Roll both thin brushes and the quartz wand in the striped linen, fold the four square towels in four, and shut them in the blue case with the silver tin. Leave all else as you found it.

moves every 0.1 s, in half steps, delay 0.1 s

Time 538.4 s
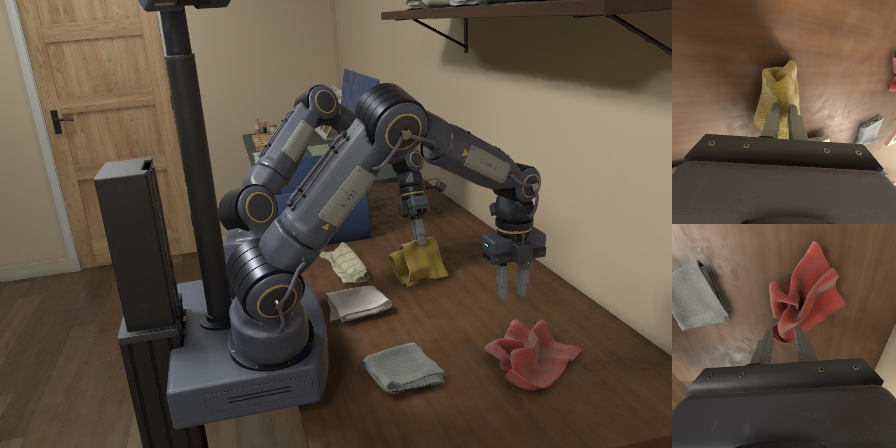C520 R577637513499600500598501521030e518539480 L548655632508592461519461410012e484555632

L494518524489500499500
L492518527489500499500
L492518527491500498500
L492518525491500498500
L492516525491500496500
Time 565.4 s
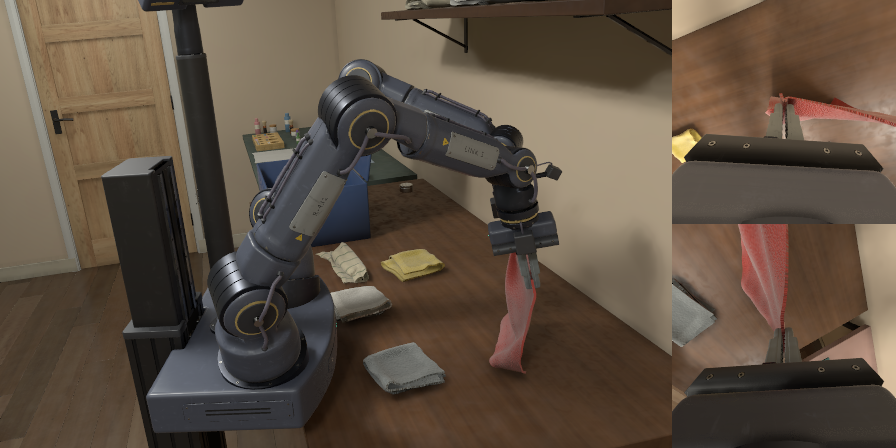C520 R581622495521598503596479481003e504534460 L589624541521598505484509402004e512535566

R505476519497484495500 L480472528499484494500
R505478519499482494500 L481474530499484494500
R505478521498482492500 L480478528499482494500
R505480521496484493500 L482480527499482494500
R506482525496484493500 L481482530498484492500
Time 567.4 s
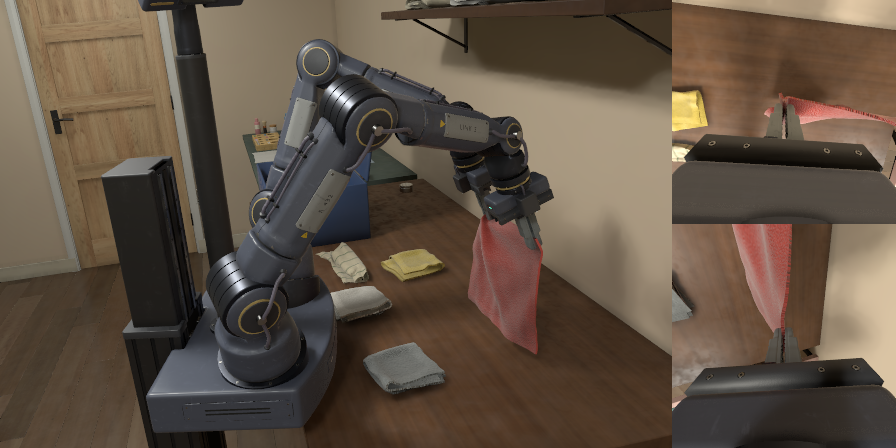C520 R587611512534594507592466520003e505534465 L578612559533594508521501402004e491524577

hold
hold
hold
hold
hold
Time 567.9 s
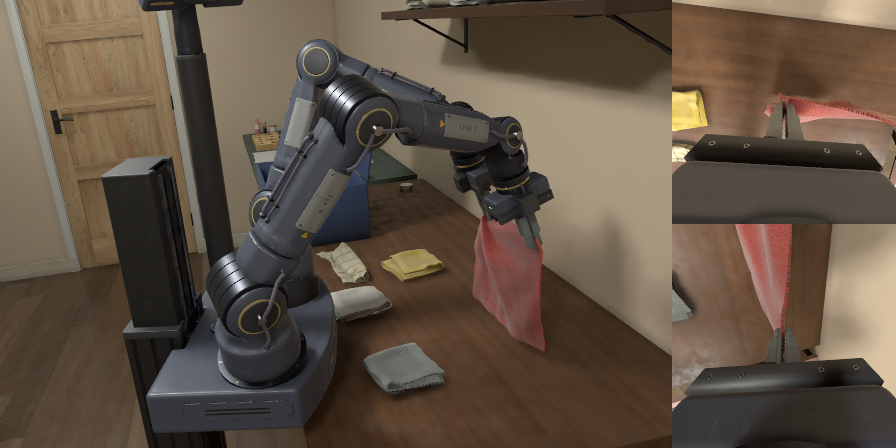C520 R587611512534594507592466520003e505534465 L578612559533594508521501402004e491524577

hold
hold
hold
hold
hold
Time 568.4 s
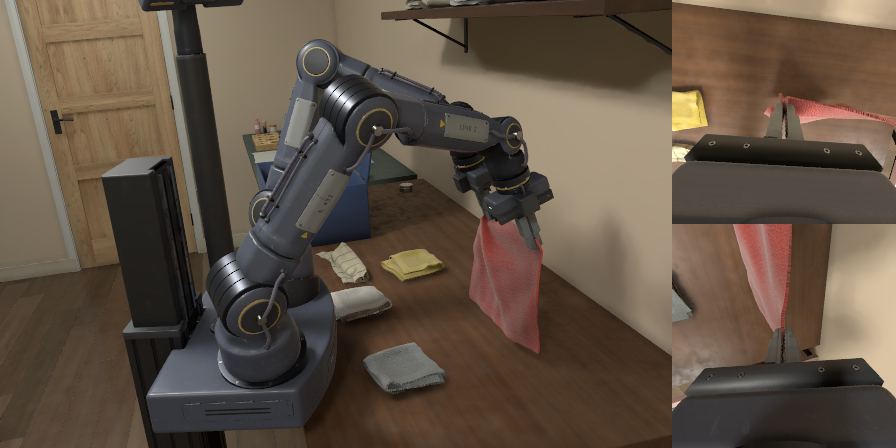C520 R587611512534594507592466520003e505534465 L578612559533594508521501402004e491524577

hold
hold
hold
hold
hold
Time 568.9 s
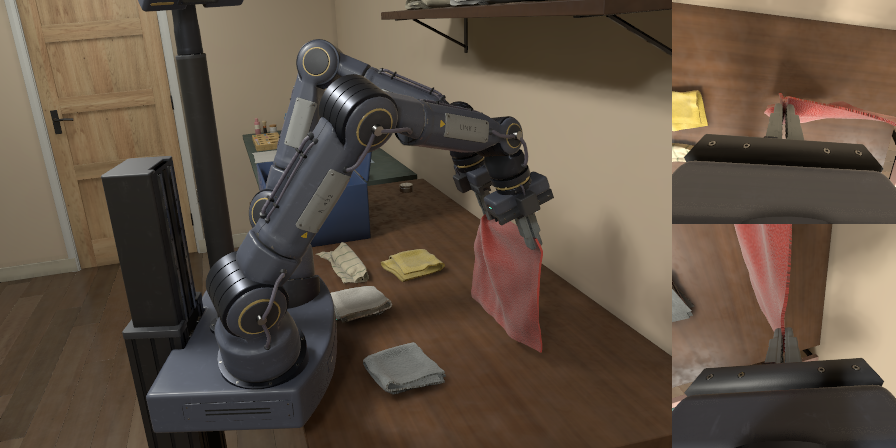C520 R587611512534594507592466520003e505534465 L578612559533594508521501402004e491524577

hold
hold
R497504497 L498504500500498500500
R493510496499502502500 L500510500
R491516496499502504500 L500516498499500502500
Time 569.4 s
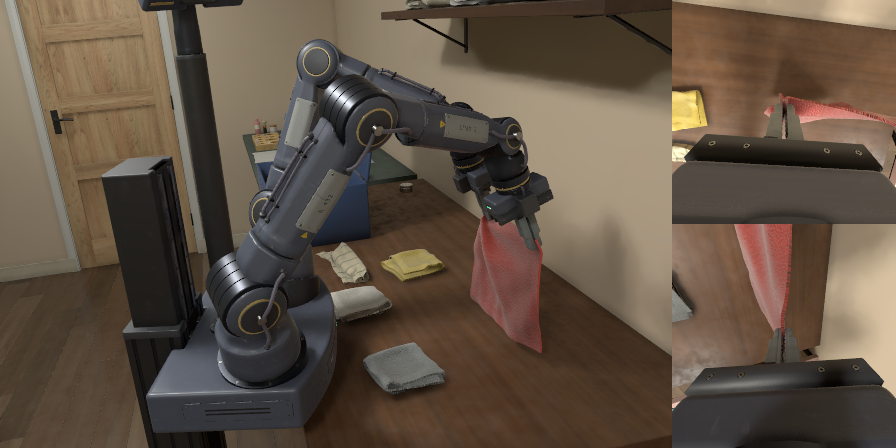C520 R587612512534594507592466520003e505534466 L578613559532594508522501402004e491524577

R488520495500502506500 L500522498499500504500
R484526494500500506500 L497528497497500505500
R478530495498500507500 L493532496498500507500
R476532496498500507500 L484534496498500507500
R474530494498500507500e502502508 L480534495498498507500
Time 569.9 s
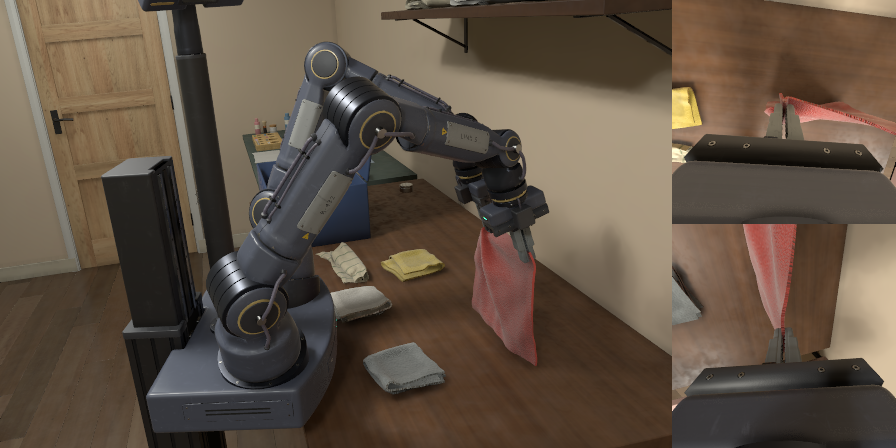C520 R583618512528596506594471519003e506535466 L577620559528596506521500402004e495526576

R473528492498500507500 L476530494498498507500
R471528493498500507500 L474530494498500507500
R471528493498500507500 L474528494500500506500
R471528493500500506500 L474528494500500506500
R471526493500500506500 L472526495498500507500
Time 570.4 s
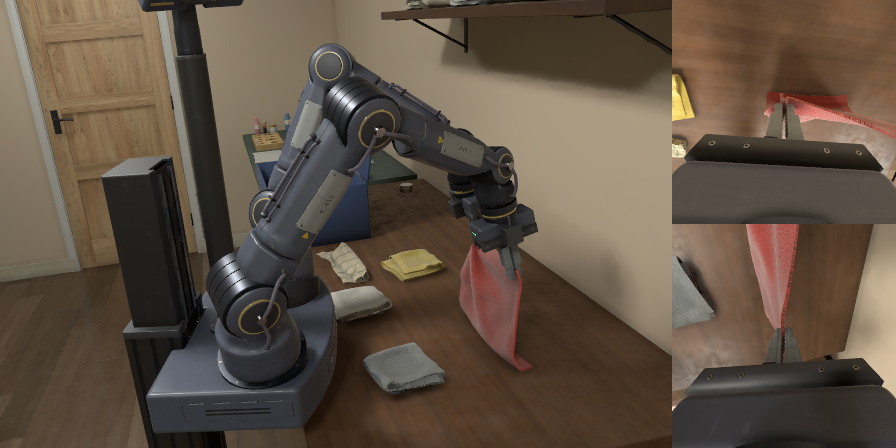C520 R577626510523597504595477520003e506535466 L572628557522597505521500402004e497527576

R471526493498500509500 L472528495498498507500
R471526493498498509500 L471528493498498507500
R471526493498498507500 L471526493500500508500
R469526493498500507500 L471524493500500508500
R469526493498500507500 L469526493498500507500
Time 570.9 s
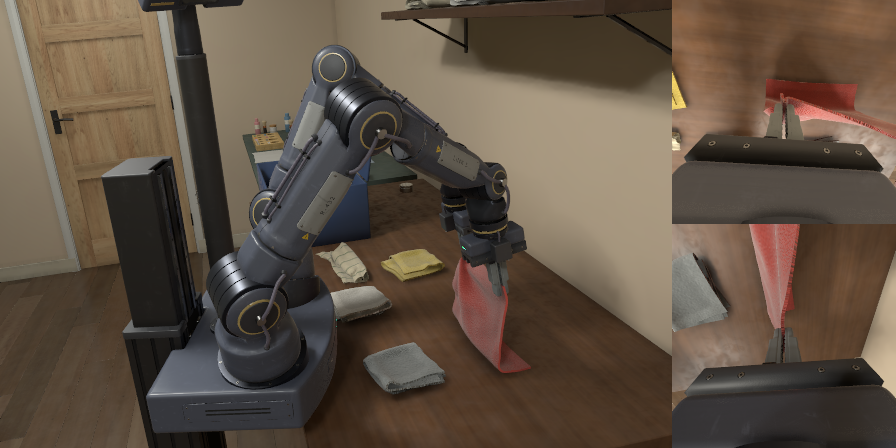C520 R570634509516599503596483520003e507535466 L565636556516599504521501402004e499527575

R469526491498500509500 L470526495498498507500
R471526491498500509500 L470526495498498507500
R471526493498500509500 L472526495498500509500
R471526493498500509500 L472526495498500509500
R469526493498500509500 L471526493498500509500
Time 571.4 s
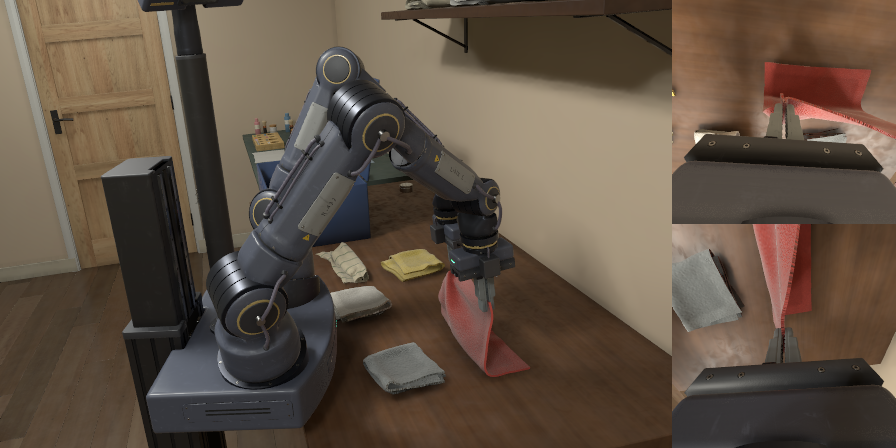C520 R562641507509600502597491521003e508536466 L557643554509600502521500402004e501528574

R471526493496500509500 L471524493498500509500
R473524492496500509500 L474522494498500509500
R478518493498500509500 L478518495500498506500
R484512496 L483514498500498506500
R487508497499500504500 L487510497
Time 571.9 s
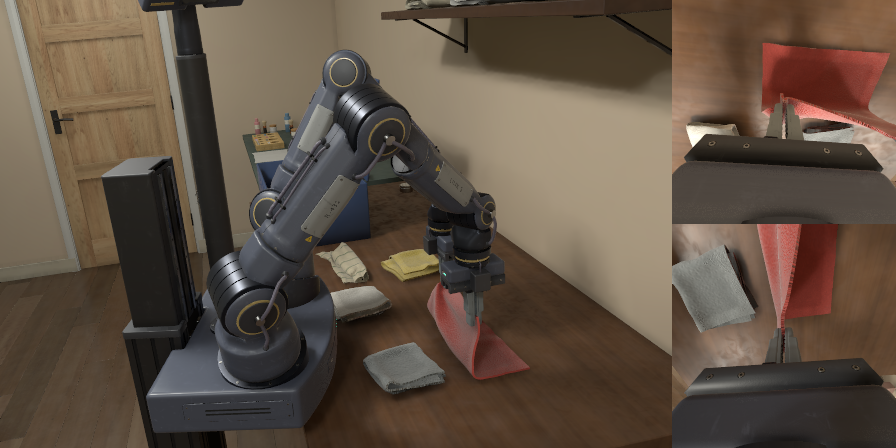C520 R556647506501600500598499521003e510538466 L551649553502600501522500402004e504530574

R493504498 L494504500
hold
hold
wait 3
R502502500 L500502500
R506506500499500502500 L504504501
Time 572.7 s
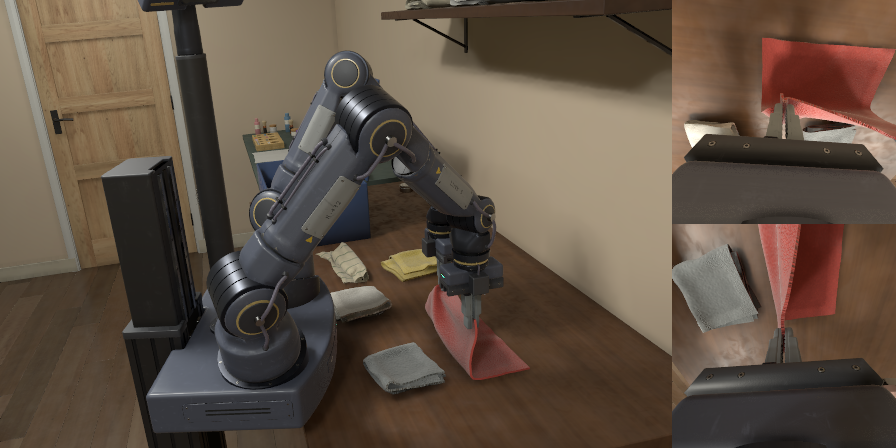C520 R555648506500600500598500521003e511538466 L550650553500600500522500402004e505531573

R511510501499500504500 L509508502
R515512502499500504500 L511512501
R519516501500500506500 L515514500500500500500
R523518502498500507500 L517516502
R526520504498500509500 L519518501
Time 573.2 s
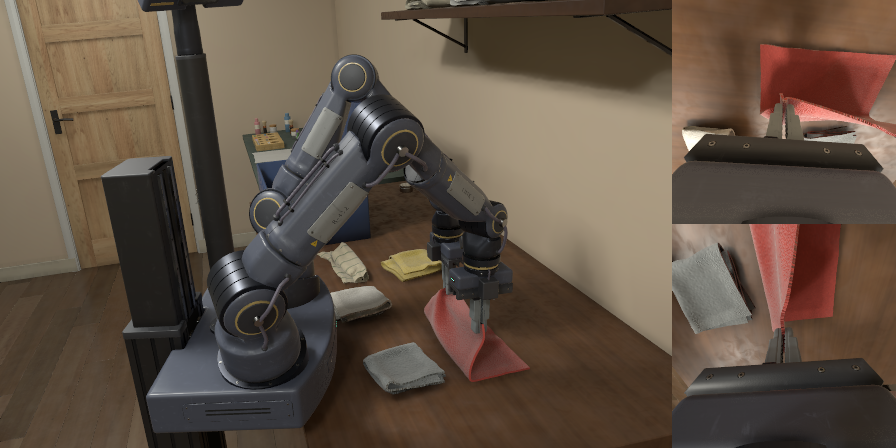C520 R560652506496600499598504520003e515542468 L554653553500600500521500402004e508533573

R528520503498498509500 L519518501
R525520502498500509500 L519518501
R525520502498500509500 L519520501
R524522504498500509500 L517520502
R523522502498500509500 L516518500498500500500
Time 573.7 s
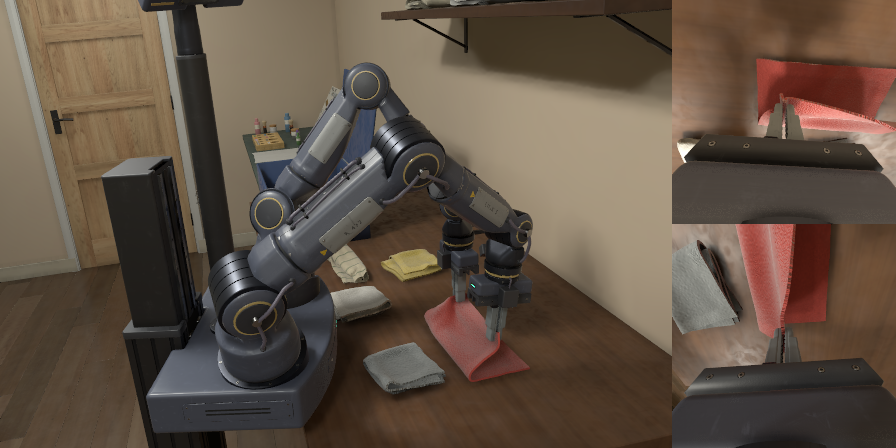C520 R567658507488599497597513521003e523552470 L559659553500600500521500402004e514537571

R523522502498500509500 L516518500
R523522502499500511500 L517520502
R523522502497500511500 L518520499
R523522500497500511500 L518520499
R521522501497500511500 L515520500
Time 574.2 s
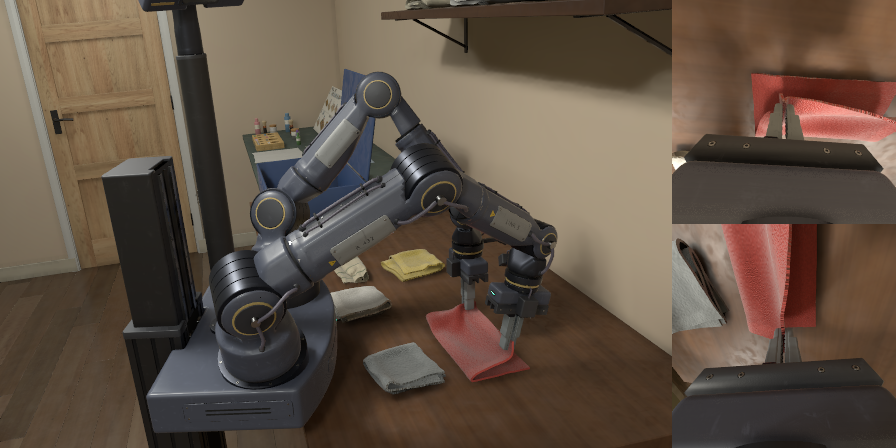C520 R574664508478598495595522520003e530563474 L564664554499600500521500402004e520542571

R519522501497500513500 L515522500
R519520501497500513500 L515522500
R516518500497500511500 L515522500
R512516499498500509500 L510518499
R508514500498500509500 L508516498
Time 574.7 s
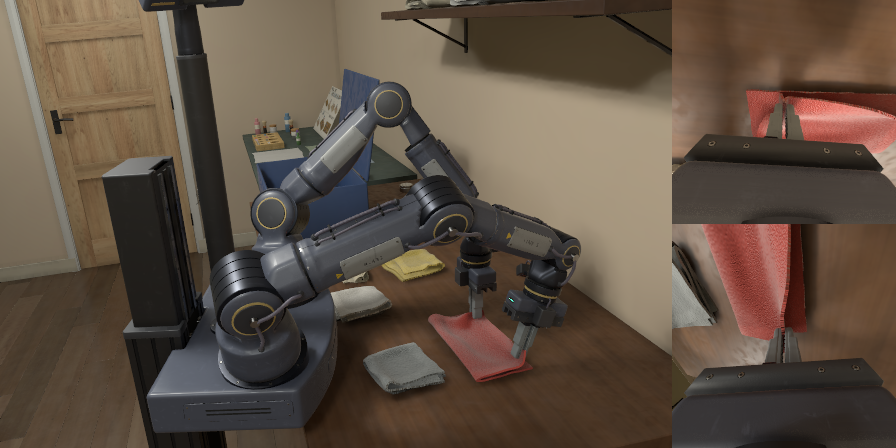C520 R579669508468594493592533520003e535578479 L568670554499600500521500402004e525547570

R504510499498500507500 L506512499
R502506500499500504500 L502508500
L500504500
R500500498500500502500 L500500500
R498500499
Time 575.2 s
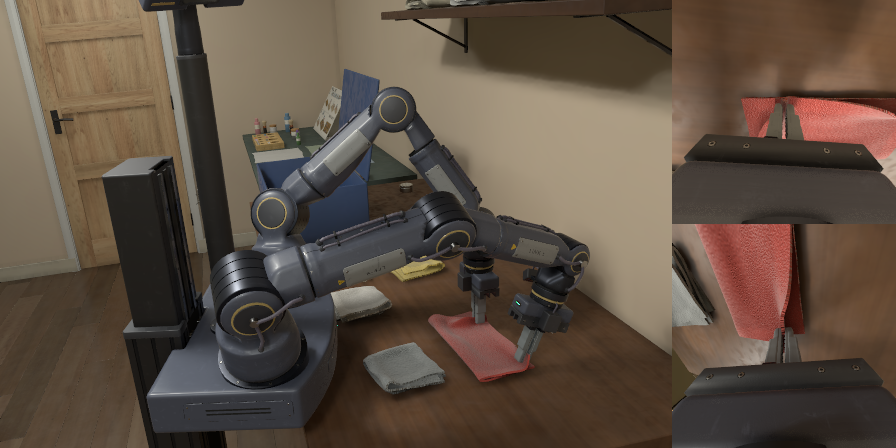C520 R581671508464593492591537519003e537585481 L570673554500600500521500402004e527550569

hold
hold
R498498499500500500514 L497498503500500500515
R498498499500500500517 L497498505500500500520
L498498507
R498498499500500500519 L496498507502500500530
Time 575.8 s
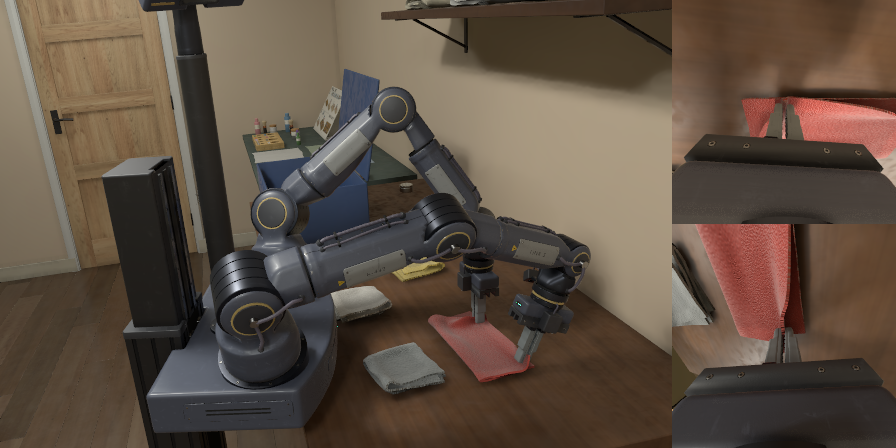C520 R581672508463593492591538519009e537586481 L570673554499600499521500402004e527550570

L495498505
R498498500500500500506 L497498505500500500524
L498500507
L498500507
L497498503
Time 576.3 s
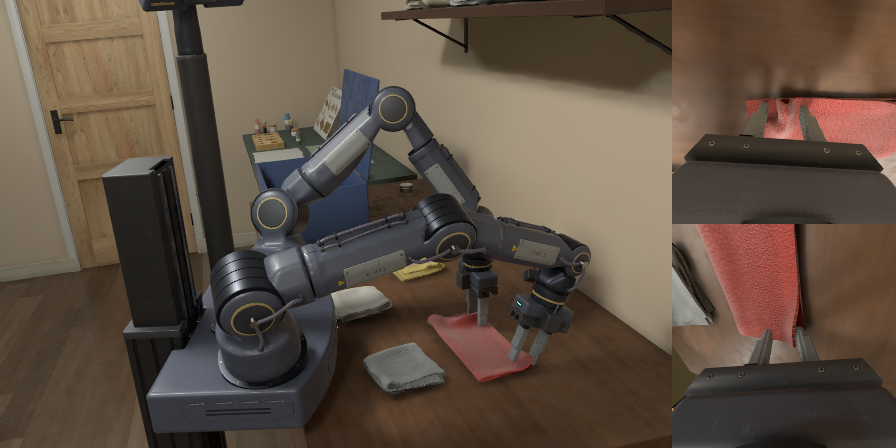C520 R581672508463593492591538519034e537586481 L569673556499600500521500402044e527550571

hold
hold
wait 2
R500490500 L498492499
R504480501 L498486499
R511466501 L498476499500500498500
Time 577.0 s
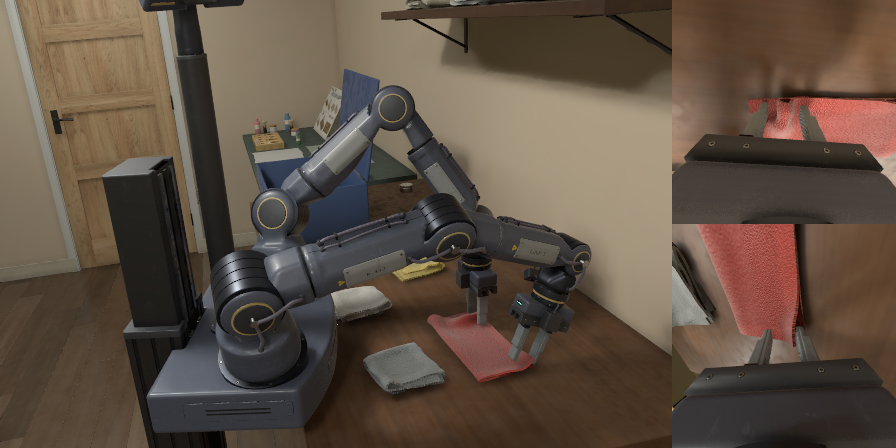C520 R581671508463593492591538519034e537586481 L569672557499600500521500402044e527550571

R512458499500500498500 L495470497500500498503
R508454483502500491500 L496466491
R502452467502500485500 L493466481502498500506
R494454452504500483500 L492474469502496500500
R488458445505500480500 L488484460500494500500
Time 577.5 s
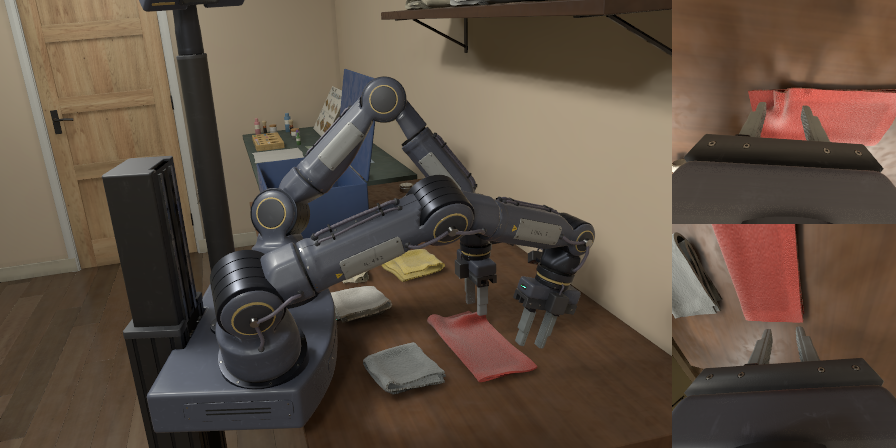C520 R583660504470595493593531520034e535577478 L568665554501600500522500402050e522545571

R487462441505500478500 L487492456500494500500
R487462441505500478500 L488496453500494500505
R488462443505500480500 L489496455500494500500
R488462445505500480500 L489496455
R490466453504500483500 L490496461500496500500
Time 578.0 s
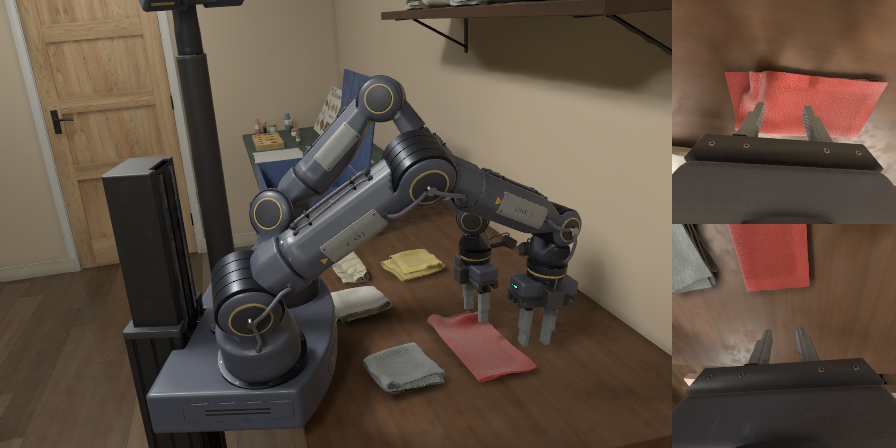C520 R581650489489599498597512521034e526555463 L566663543500600500527500404055e521543563

R492472459502500485500 L492496467500496500503
R493480471501500489500 L494496477
R495484479502500491500 L494498483498498500500
R495490489
hold
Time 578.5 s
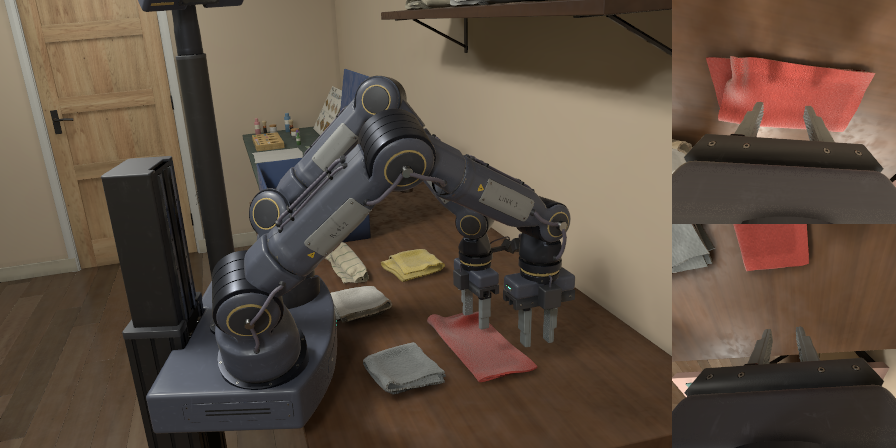C520 R579644481500600500598500521034e517546454 L564663536500600500530500405058e520543558

hold
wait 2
L498506499
L498514499
L497522497502502500500
L495528497
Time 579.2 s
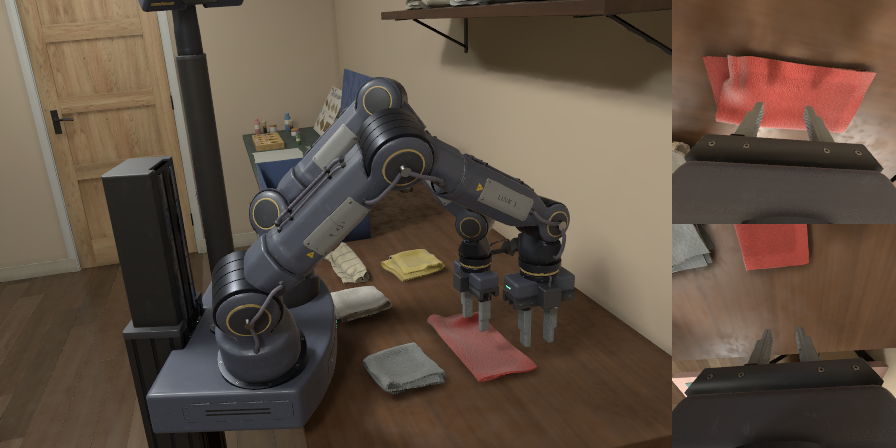C520 R579644481500600500598500521034e517545454 L564664535500600500530500405058e521544558

L495532497500502498500
L496532499
L496526499500502500500
L498518499
hold
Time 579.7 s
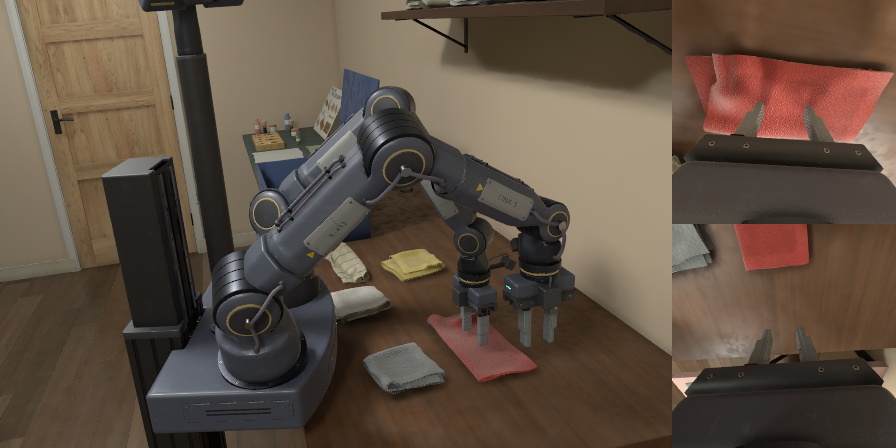C520 R579644481500600500598500521034e517545454 L563672535500600500528500404058e525548555

hold
L498498500
hold
hold
L498502500
L498504500
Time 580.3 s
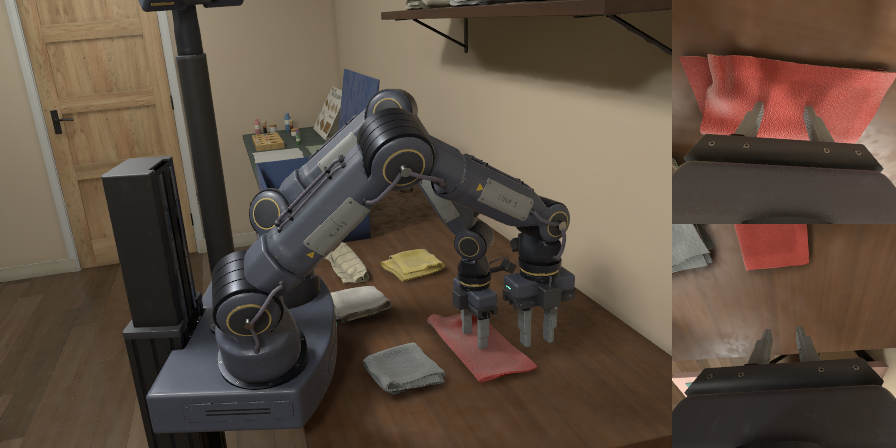C520 R579644481500600500598500521034e517545454 L563673534500600500528500404058e525549555

L498506500
L498506500
L498506500
L498506500
L498506500
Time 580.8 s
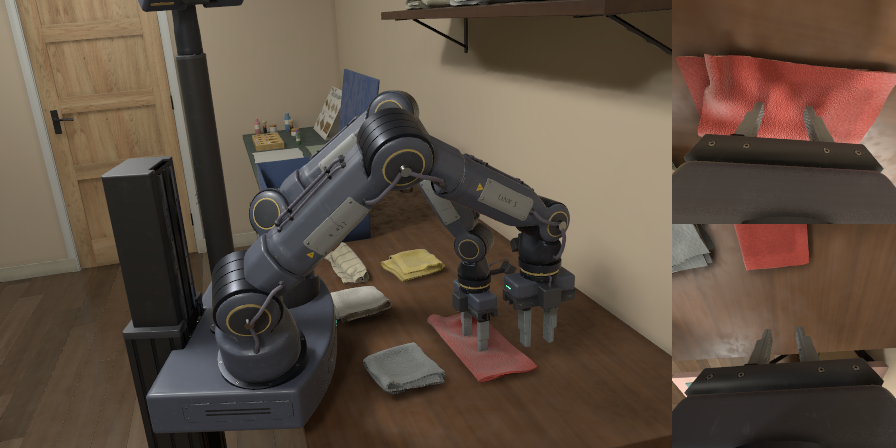C520 R579644481500600500598500521034e517545454 L563675534500600500528500404058e526550554

L498504500500500500496
L498504500
L498506500500500500496
hold
L498504500
hold
L498506500500500500495
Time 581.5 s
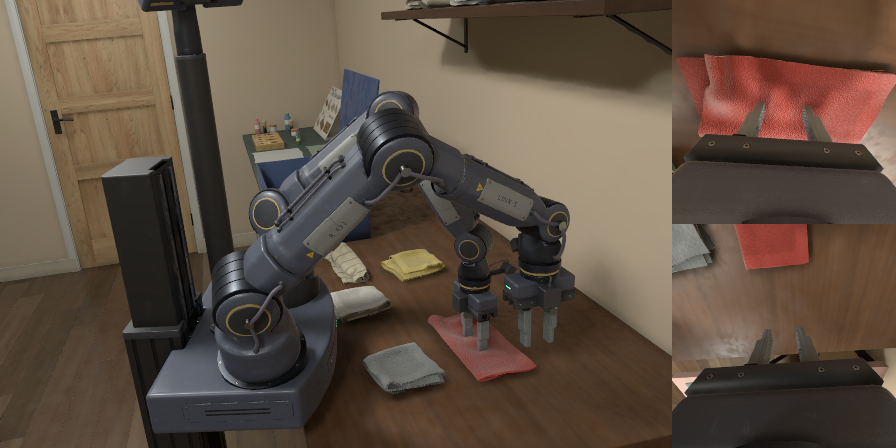C520 R579644481500600500598500521034e517545454 L563675534500600500528500404055e526550554

hold
L498504500500500500496
hold
L496506501500500500496
hold
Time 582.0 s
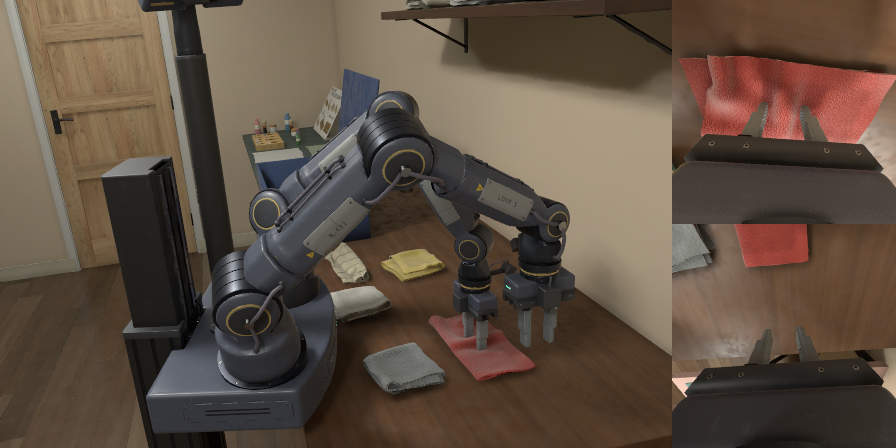C520 R579644481500600500598500521034e517545454 L563675534500600500528500404043e526550554

L496504501500500500495
hold
L496506501500500500496
hold
L496506501500500500496
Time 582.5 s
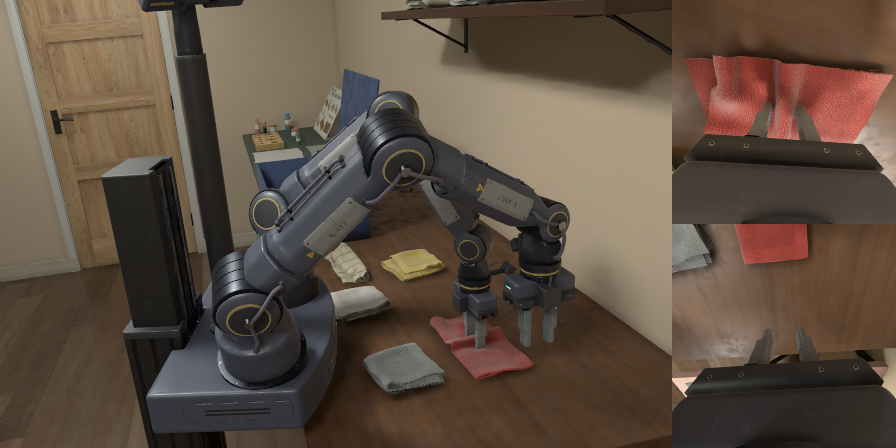C520 R579644481500600500598500521034e517545454 L563675534501600500528500404035e526550554

hold
L496504501500500500495
hold
L498506500500500500496
hold
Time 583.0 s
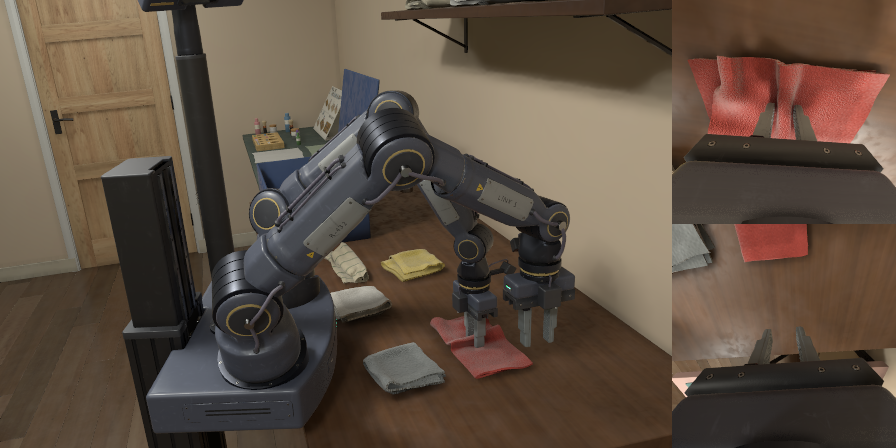C520 R579644481500600500598500521034e517545454 L563675534501600500528500404024e526550554

L496506501500500502495
hold
L496504501500500500496
hold
L498506500500500500494
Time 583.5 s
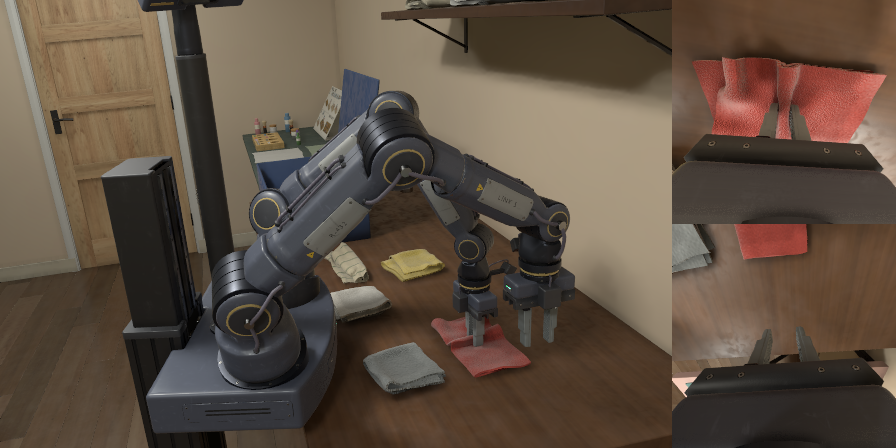C520 R579644481500600500598500521034e517545454 L563675534501600500528500404017e526550554

hold
L496506501500502500494
hold
L496506501500500500500
hold
L496506501500500500495
hold
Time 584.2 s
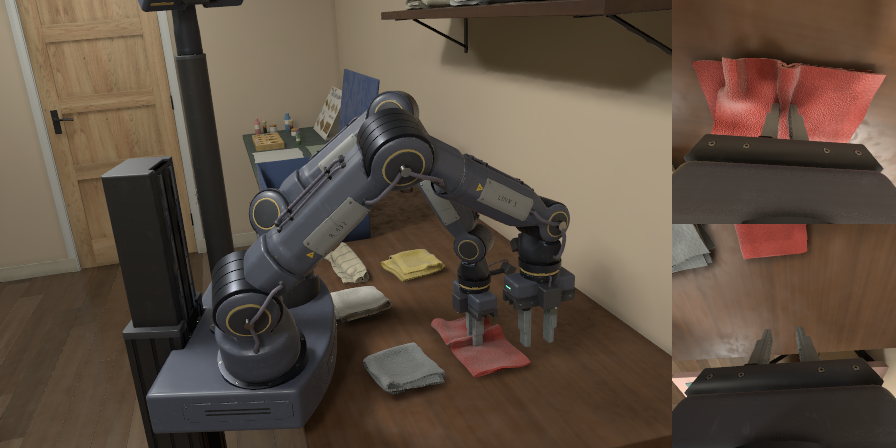C520 R579644481500600500598500521034e517545454 L563675534501600500528500404013e526550554

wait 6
L498494500
L498490500
L496480501500500502492
L496470501
L498458500
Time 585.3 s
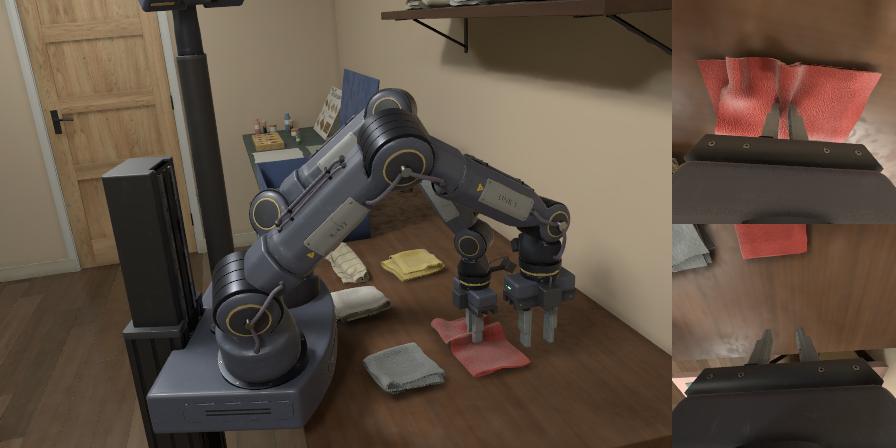C520 R579644481500600500598500521034e517545454 L563672534500600500528500404011e525549555

L498450500500500500496
L498448500
L498446500500500500496
L498446500
L498448500
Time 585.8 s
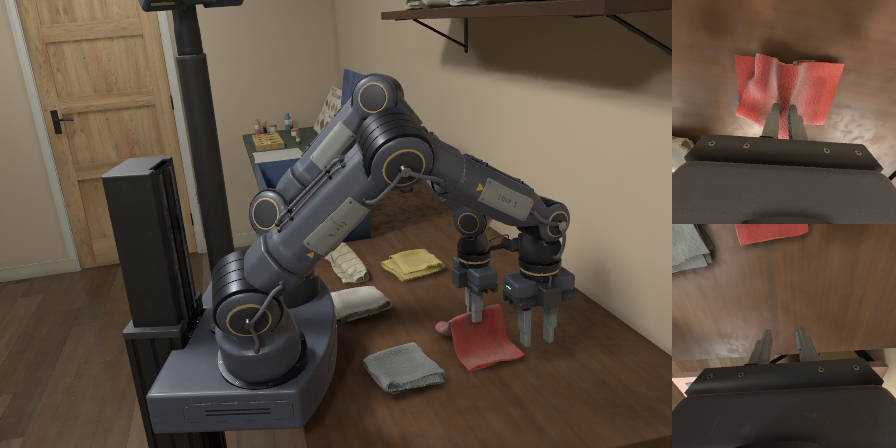C520 R579644481500600500598500521034e517545454 L563659535500600500528500404012e519541558

L497450505
L498448509
L496450516
L495454520
L493460529500502502500
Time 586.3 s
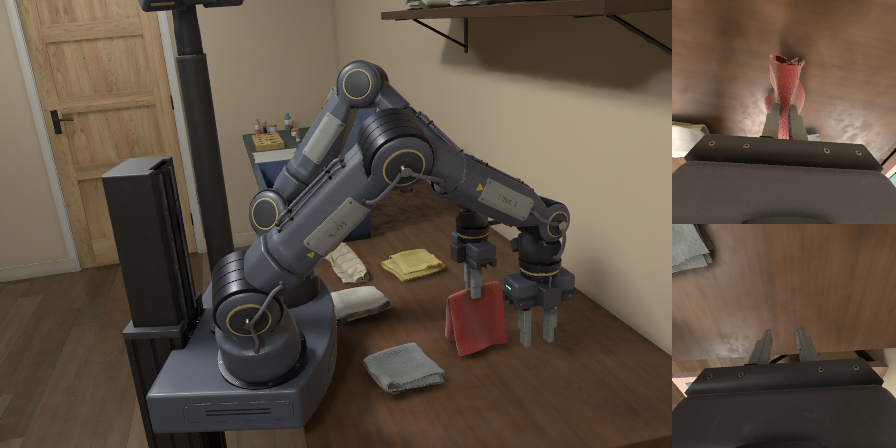C520 R579644481500600500598500521034e517545454 L563646537500600500528500404012e511535562

L491468537
L491478546500502500500
L490490548500504500500
L488498550500504500500
L488500550500504500500
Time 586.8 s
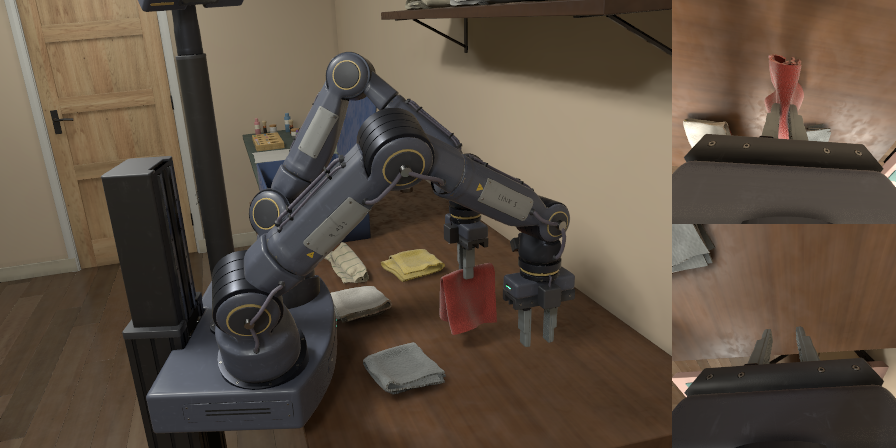C520 R579644481500600500598500521034e517545454 L561640548499600500526500403012e506531570

L488500550500504500500
L488500550500504500500
L490502544500504500500
L490502535500504500500
L492500527
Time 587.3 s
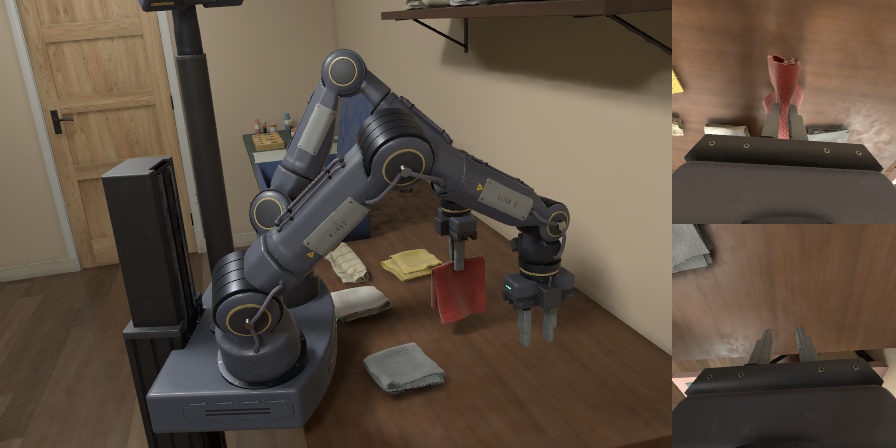C520 R579644481500600500598500521034e517545454 L559641560499600500522500402012e503530577

L494498518
L496500509
hold
hold
L498498499
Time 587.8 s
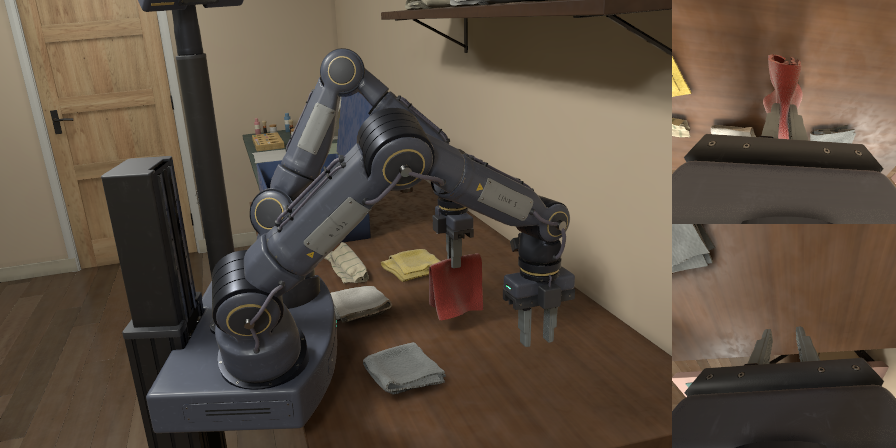C520 R579644481500600500598500521034e517545454 L558641564499600500522500402012e502530579

L498498499500502500500
hold
hold
hold
hold
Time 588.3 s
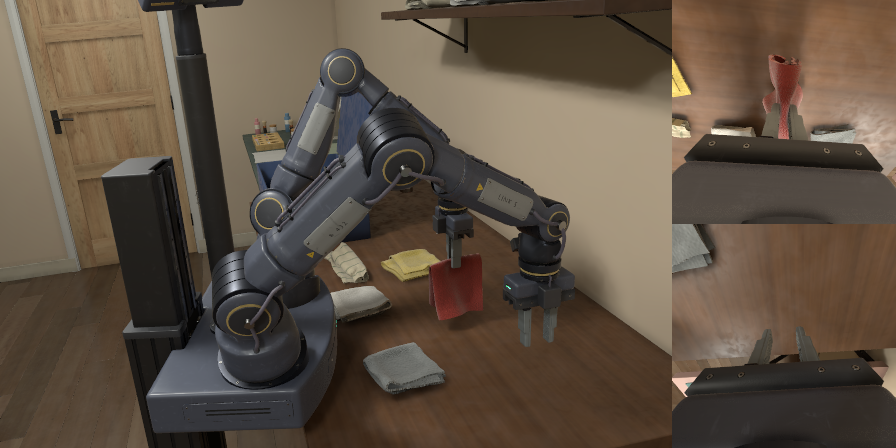C520 R579644481500600500598500521034e517545454 L558641563499600500521500402012e502530579

hold
hold
R494498500500502500500 L500498498502500500500
R487498497500506500505 L500500498
R482498494500508498500 L499502496504500501500
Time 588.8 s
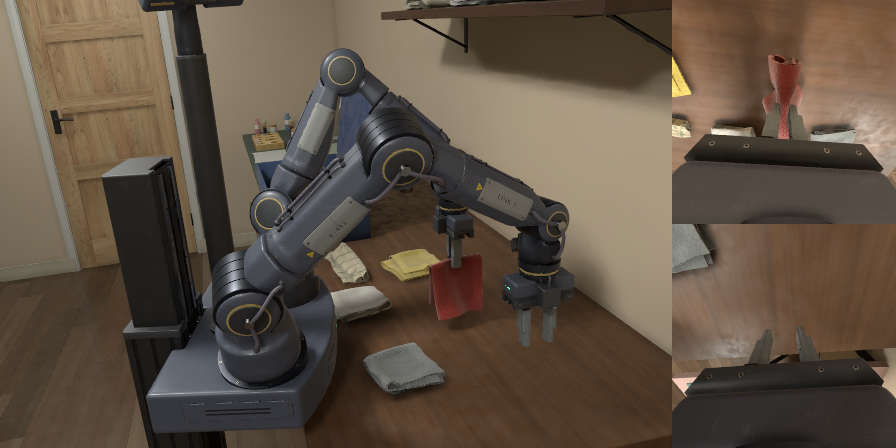C520 R578644481500600500598500520034e517545454 L558641563499600501521501402012e502530579

R478498493500510498500 L499504496506500500500
R471498493500514500500 L500504494506500500500
R465500492500518502500 L500504492506500500500
R465498490500518500500 L500504492509500502500
R463498491500518500504 L500506492509500502500
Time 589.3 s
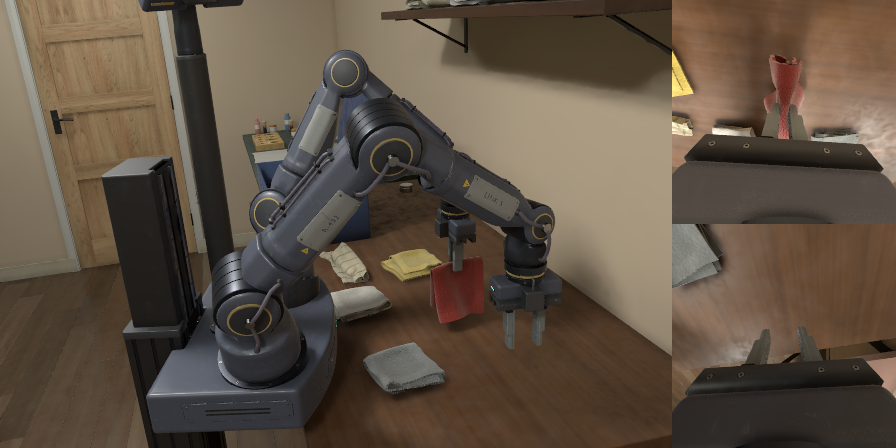C520 R572644479500600500600500508039e513541453 L558643562499600506521506402012e504530576

R463498491500518500500 L500506492509500502500
R465500490500518500500 L500506492508500500500
R465498490500518500500 L500504494508500500500
R463498491500518500504 L500504492509500502500
R465498490500516500500 L500506492509500502500
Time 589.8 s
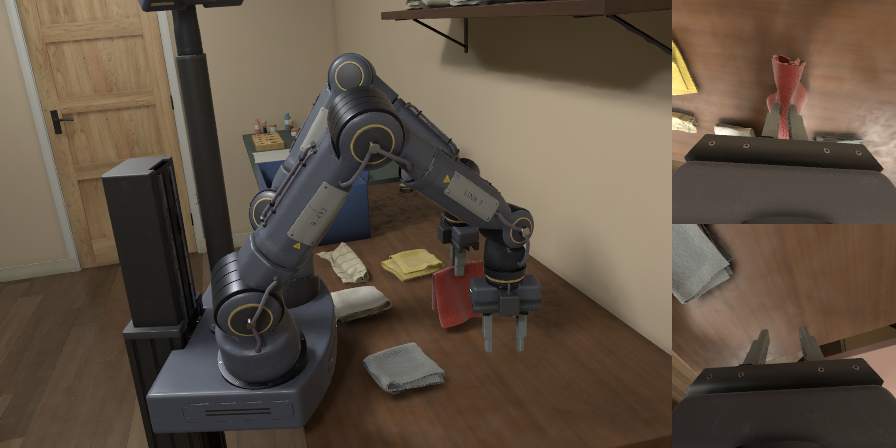C520 R562644477500600500600500491047e507537452 L559644560497599514521514403012e507531570

R465500490500516500500 L500506492509500502500
R463498493500518500500 L499508490508500500500
R463498493500518500504 L501508489506500500500
R463498491500518500500 L501510487507500502500
R465498490500518500503 L501510487509500502500
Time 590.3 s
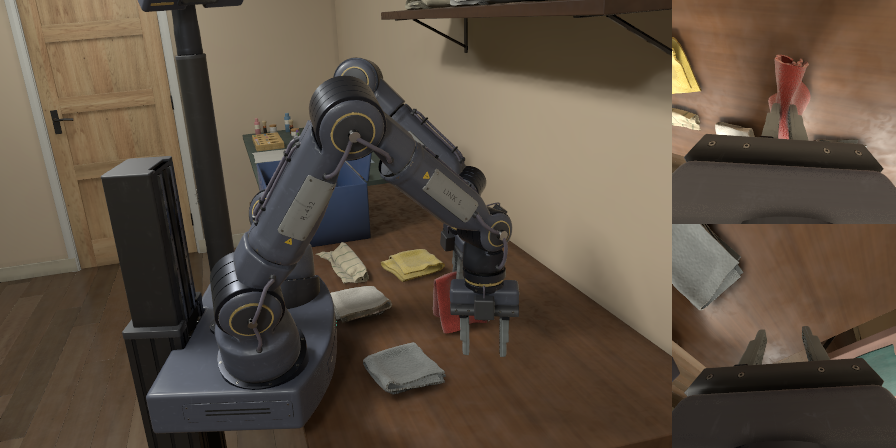C520 R553644474501600500597499475051e501533451 L560647557496598521521521404012e509533564

R465500492500518500500 L501510487509500502500
R465500492500518500500 L502512485509500502500
R463498493500516500500 L502514483509500502500
R463498491500518502504 L502514483508500500500
R463498491500518500500 L500512484506500500500
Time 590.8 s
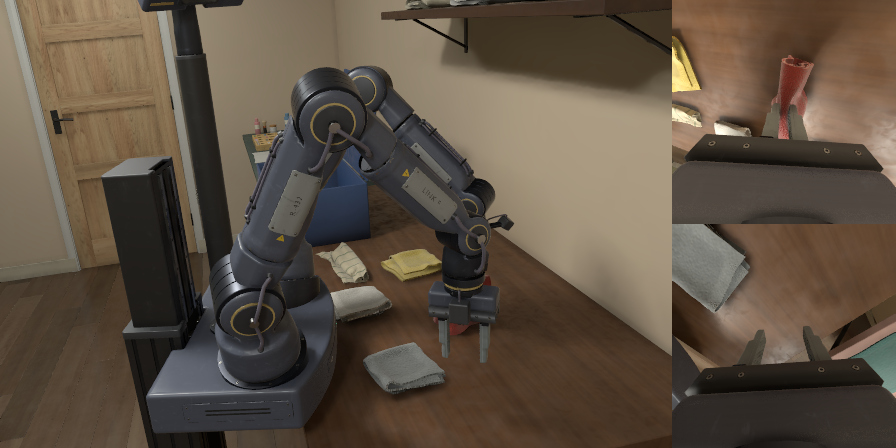C520 R544644472501600500592499460058e495529450 L560650553494596529520529407012e513537557

R465498492500518500500 L502512485507500502500
R467498494500516500500 L502512485507500502500
R472500495500518500503 L502514483509502502500
R475500498500518500500 L502514483508502500500
R480500501500518500500 L502512485508500500500
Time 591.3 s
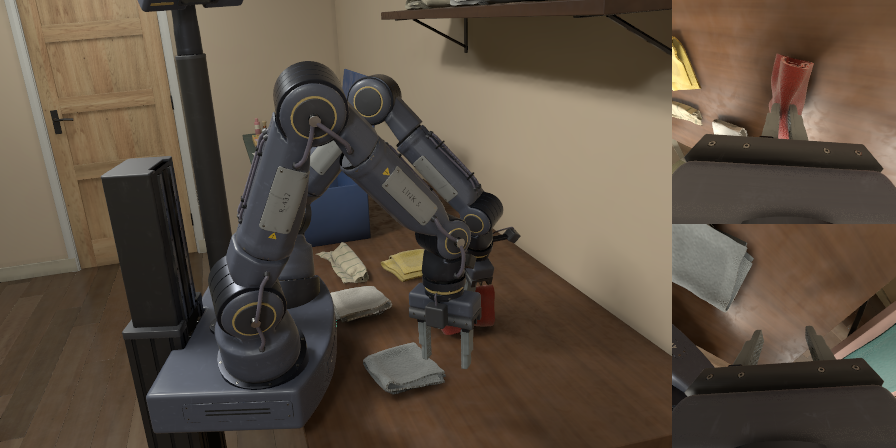C520 R536644470501600500584499445061e489527449 L561654549493593535519536409012e516541550

R484498504500518500500 L500512485507500502500
R487500505500518500503 L502512483507500502500
R489500505500518500500 L502514483507500502500
R489500505500516502500 L502512485508500500500
R489500505499516502500 L502512485508500500500
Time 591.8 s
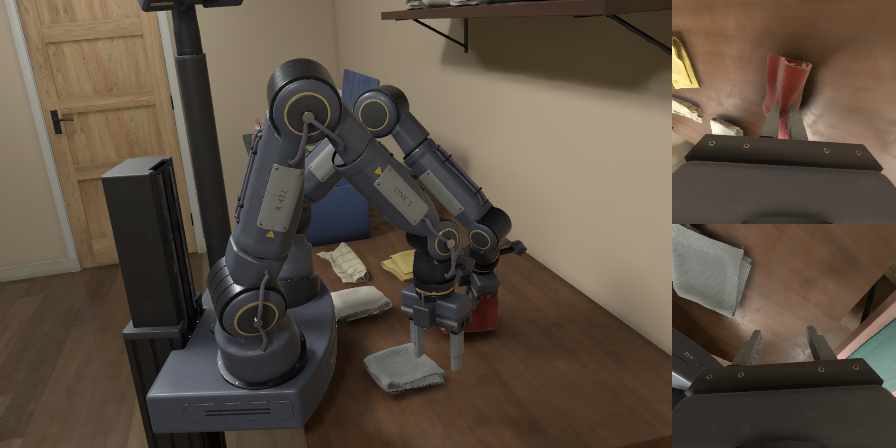C520 R533644471501600500574500432064e487526450 L562658544491591542519543411012e519546543

R489500507498518500503 L502512483506500500500
R489500507500518500500 L502512483507500502500
R489500505500518500500 L502512483507500502500
R489500505500518500500 L502512483506500500500
R489498507500518498500 L502512483506500500500
